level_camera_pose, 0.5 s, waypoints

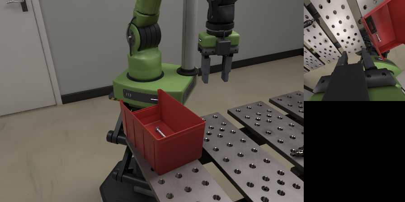R 167 302 667, 0 100 0, -99 0 -12, 46. Camera 1313, -2 49 87, 100 3 0
R542576417500600500401500488046

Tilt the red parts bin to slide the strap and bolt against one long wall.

R521591414500600500413500451046
